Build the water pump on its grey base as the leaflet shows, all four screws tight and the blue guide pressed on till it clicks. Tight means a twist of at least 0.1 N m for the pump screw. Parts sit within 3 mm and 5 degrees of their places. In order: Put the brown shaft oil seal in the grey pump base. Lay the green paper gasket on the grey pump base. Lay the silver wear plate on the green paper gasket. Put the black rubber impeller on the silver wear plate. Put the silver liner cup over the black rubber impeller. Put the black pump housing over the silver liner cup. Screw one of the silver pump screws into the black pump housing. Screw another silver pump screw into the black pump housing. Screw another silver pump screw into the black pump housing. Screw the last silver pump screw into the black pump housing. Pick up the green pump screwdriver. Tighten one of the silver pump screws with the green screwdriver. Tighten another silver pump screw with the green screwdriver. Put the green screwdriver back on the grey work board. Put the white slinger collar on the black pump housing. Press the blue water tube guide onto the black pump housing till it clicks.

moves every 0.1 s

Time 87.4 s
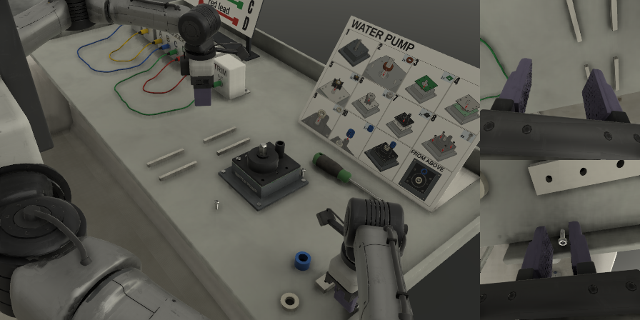C540 R550667357500600500580500559023e528607280 L479646483499600500511500401060e403600510

R500507500
R500503500
hold
R500500500500499500477
hold
hold
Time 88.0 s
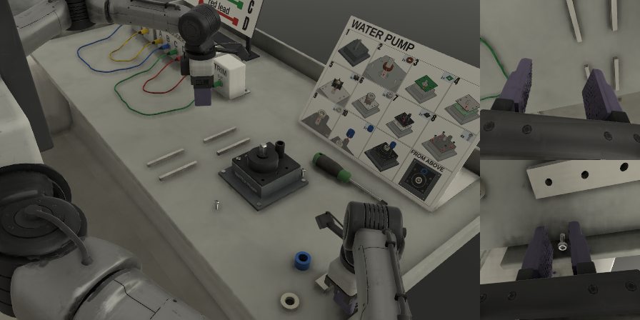C540 R550669357500600500580500560021e528608280 L479646483499600500511500401060e403600510

hold
hold
hold
hold
hold
R499483505
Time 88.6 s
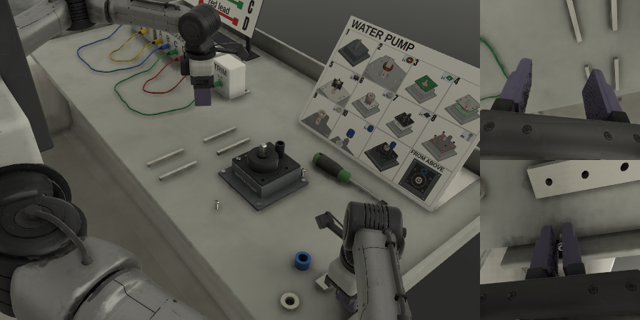C540 R550669357500600500580500560009e528608280 L479646483499600500511500401060e403600510

R497465510500498500500
R495448515500496500500
R492443519500495500500e508482513
R487449532500493500500e514482527
R482462546499489500500e518486540
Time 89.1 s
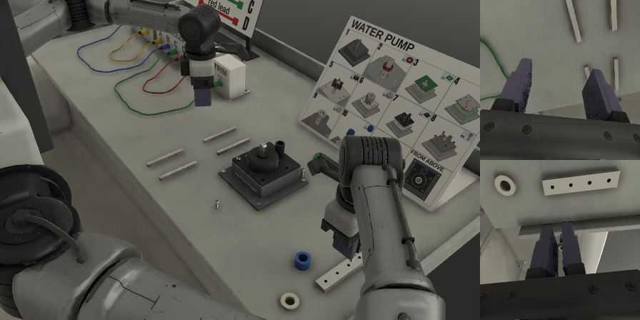C540 R545644369500600500574500567009e532601286 L479646483499600500511500401060e403600510

R478480557499486500500e520492552
R476493562500485500500e518496558
R475500564500485501500
R475501564500485500500
R475500564501484500500
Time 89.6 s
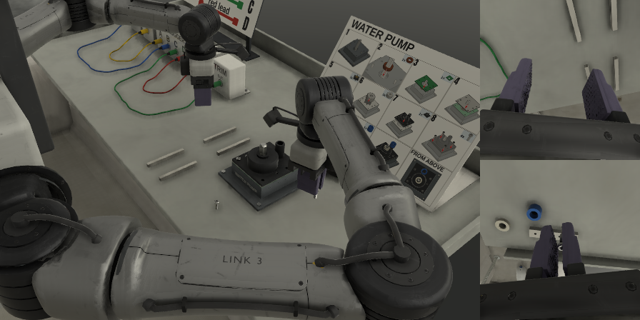C540 R533641401500600499554501584009e540599317 L479645483499600500511501401060e403600510

R475501564501484500500
R475501563501485500500e496497564
R475501563500485500500
R475501563500484500500
R475505563501484500500
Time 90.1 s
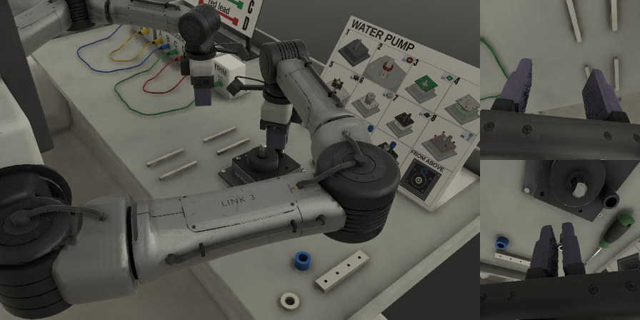C540 R520641433500600499528501596009e537599351 L479646483499600500511501401060e403600510

R478517558501486500500
R481529551501488500500
R486535536500492500500e482516535
R492531522501495499500e488514521
R498519509e495509508
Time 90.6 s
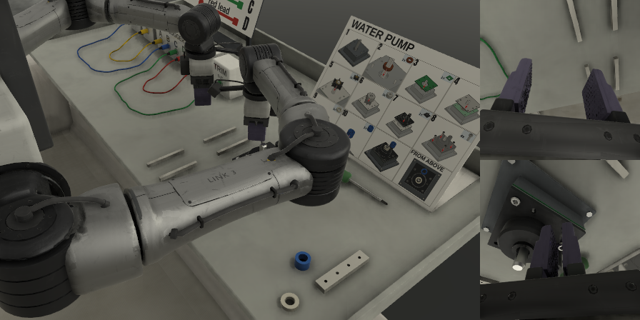C540 R512654453500600499512501599009e528605373 L479646483499600500511501401060e403599510

R501508502501499500500e499505502
Re501500498
hold
hold
R499503499
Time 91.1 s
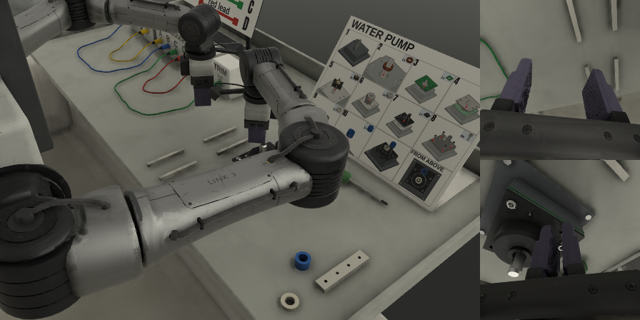C540 R512655453500600500512500599009e528606373 L479646483499600500511500401060e403600510

R500507499
R500509499
R500509500
R500510500
R500511501500503500500
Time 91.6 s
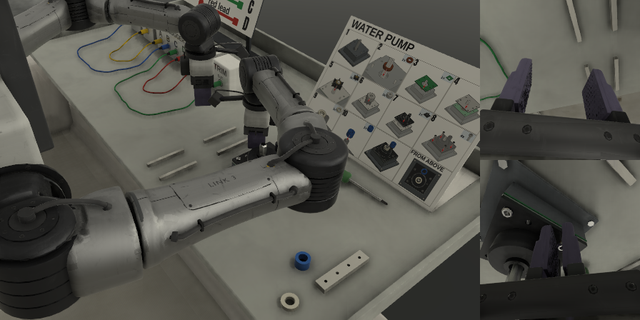C540 R512660453500600500512500599009e527609373 L479646483499600500511500401060e403600510

R501507502500521500500
R501503504500540500500
R503502504500550500500e498502503
R503502504500552500500e498500503
R504502503500552500500e498501504
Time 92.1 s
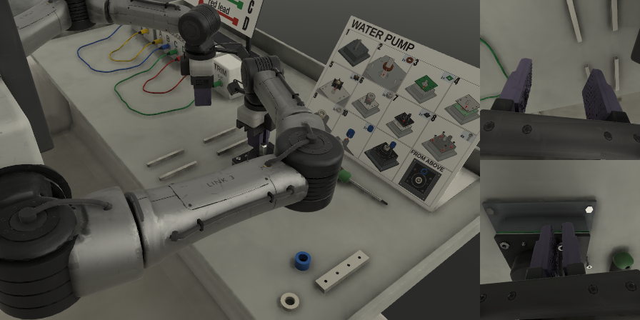C540 R513661455500600500575500566009e526610375 L479645483499600500511500401060e403600510

R505502502500553500500e499503501
R506503501500553500500e499504502
R505503500500549500500
R504502500500532500500
hold
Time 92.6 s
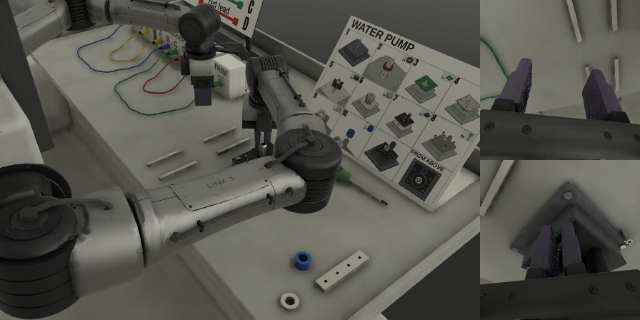C540 R515661456500600500600500498009e526611375 L479646483499600500511500401060e403600510

R500502499500503500500
hold
hold
R500502499499500500514
R500502498
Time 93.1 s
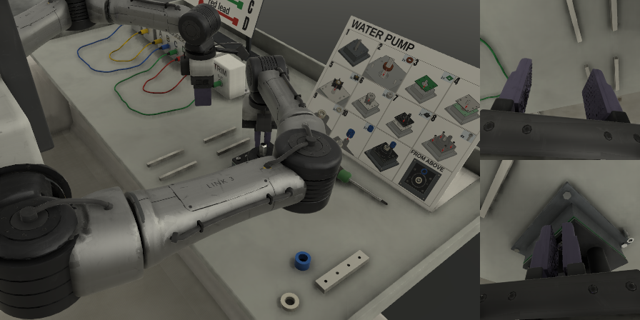C540 R515661456500600499600500497009e526611375 L479646483499600500511500401060e403600510

R504501498
R507501499
R509500501500500500496
R504499503
R493500504
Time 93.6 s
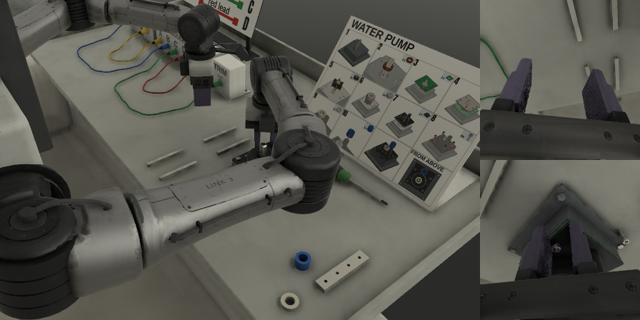C540 R517661456499600499600501497022e526611375 L479646483499600500511500401060e403600510

R483501503
R484501499
R488501494
R488501491
R491501491
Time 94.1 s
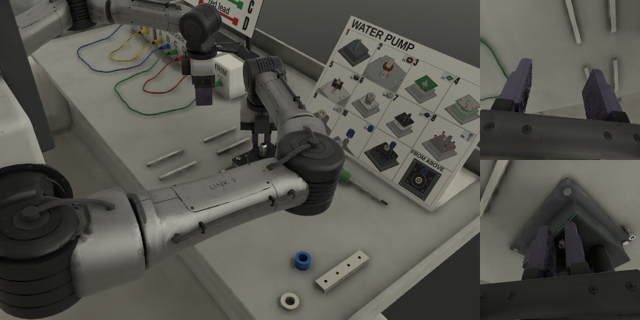C540 R515661455502600500600498496014e526612374 L480645483500600500511500401060e403600510

R501500492
R512499494
R513499500
R511499505
R511499509
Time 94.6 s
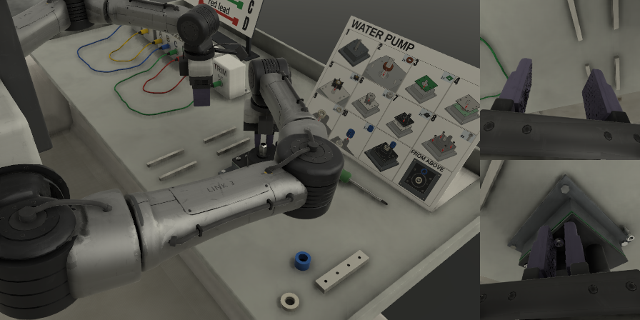C540 R516661455498600499600502498014e527612374 L479646483499600500511500401060e402600510

R508499509
R498500508e496496507
R488501505
R486501500
R488501495
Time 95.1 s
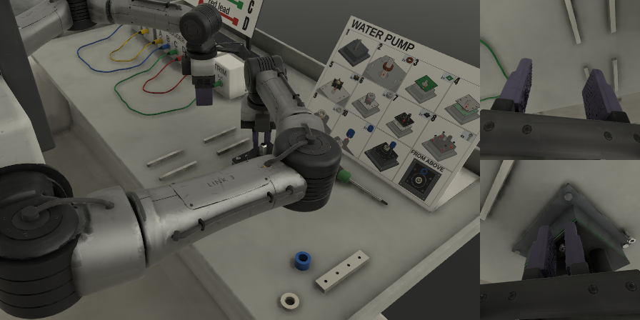C540 R515661456501600499600499496014e525611376 L480645483500600500511501401060e403600510

R489501492
R491501490
R501500492
R512499494
R513499500
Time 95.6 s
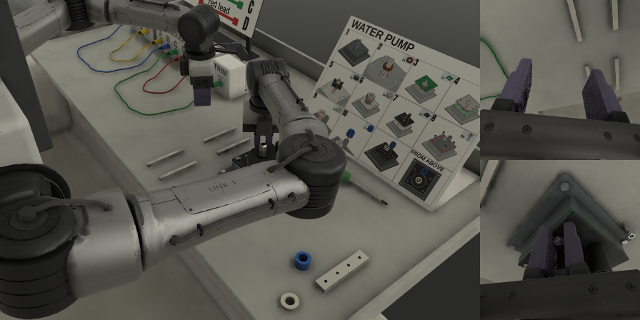C540 R516661453499600499600501498014e527611373 L479646483499600500511500401060e403600510

R511499505
R511499508
R508499510
R498500511
R488501508
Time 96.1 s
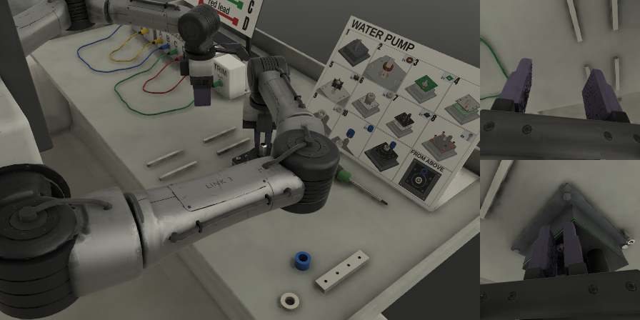C540 R515661457499600499600501496012e525612376 L479646483499600500511501401060e403600510

R486501500
R488501494
R489501492
R491501491
R501500492
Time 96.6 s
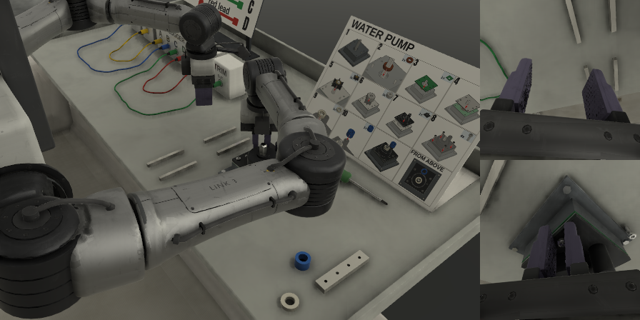C540 R515661454502600500600498497014e526612374 L480645483500600500511500401060e403600510

R512499494
R513499500
R511499505
R511499508
R509499510
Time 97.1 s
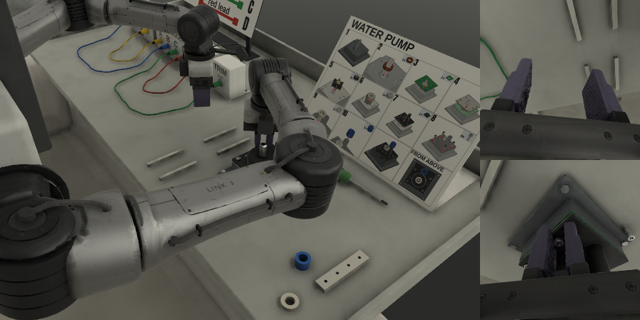C540 R516661455498600498600502497014e526612374 L479646482499600500511500401060e403600510

R498500511e495497509
R488501508
R486501501
R488502495
R489501491
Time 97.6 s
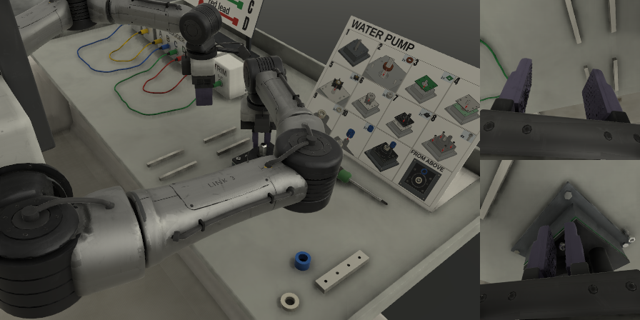C540 R515661456502600500600498496014e526611375 L480645483500600500511501401060e403600510

R489501490
hold
hold
R489502499
hold
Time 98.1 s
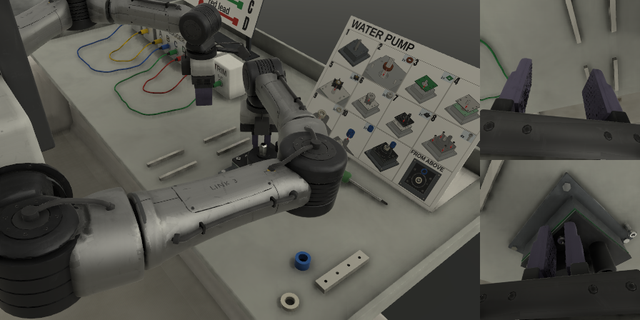C540 R515661454502600500600498496014e527611373 L480645483500600500511500401060e403600510

hold
hold
hold
R502501499
R513500498
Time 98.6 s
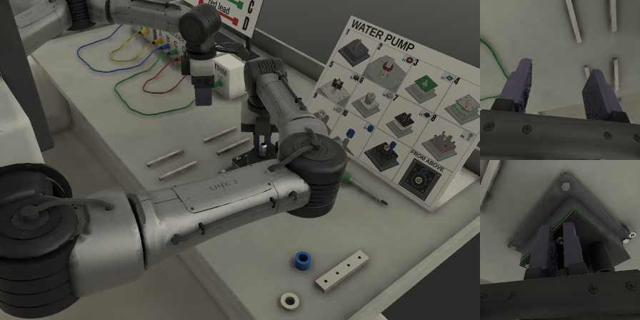C540 R516662453501600499600499497012e527611373 L479646483499600500511500401060e403600510

R514500501
R512499505
R511499509
R509500512
R498501511
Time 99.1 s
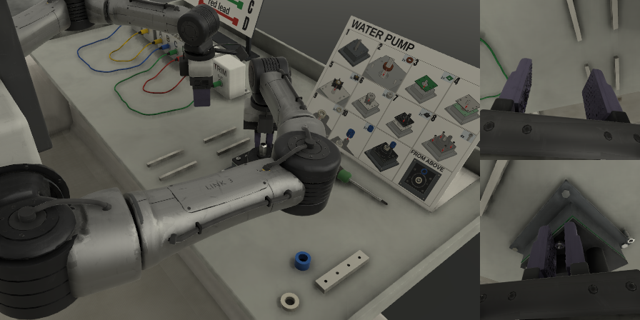C540 R516661456498600499600502497014e526612375 L479646483499600500511500401060e403600510

R487502507
R485502501
R487502495
R488502491
R490501489
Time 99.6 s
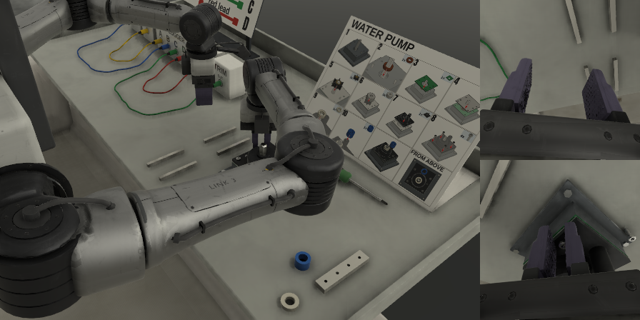C540 R515662455502600500600498496015e526612375 L480645483500600500511501401060e403600510

R501501491500499502506e506496491
R512500494
R514499500
R512499504
R512499508
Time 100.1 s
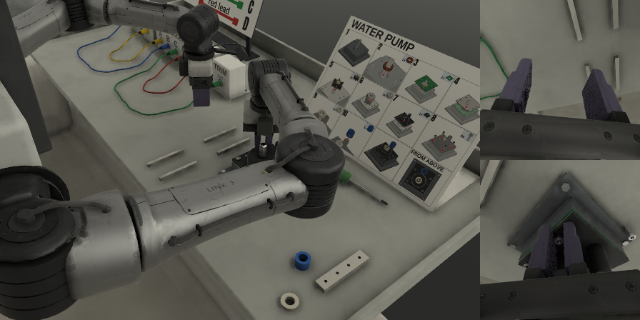C540 R516662454498600499600502498013e527611373 L479646483499600500511500401060e402600510

R510500511
R499501511
R487502508
R485502501500500499515
R486502495
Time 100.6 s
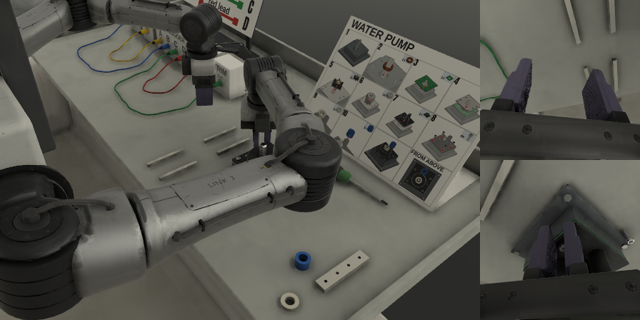C540 R515662457502600500600498497013e525611376 L480645483500600500511500401060e403600510

R487502491
R491502489500500502495
R508500490
R519500493
R519499499
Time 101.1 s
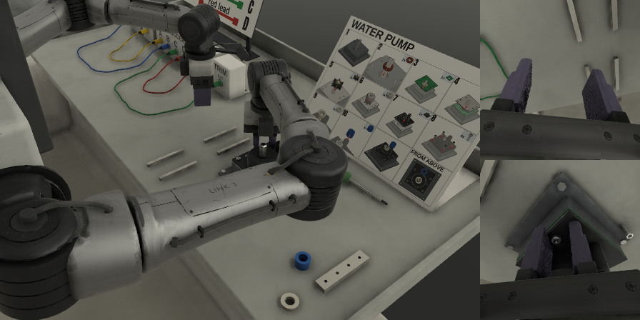C540 R517662453499600500600501497021e528612372 L479646483499600500511500401060e403600510

R509499506
R509499509
R508499512
R498501511
R487502507
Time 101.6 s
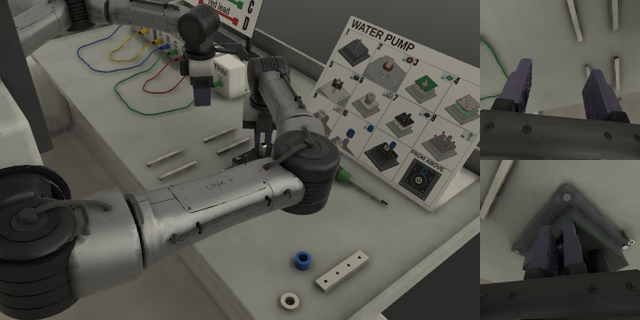C540 R515662457499600499600501496012e526612376 L479646483499600500511501401060e403600510

R485502500
R487502495
R488502491
R490502490e504497494
R501501491
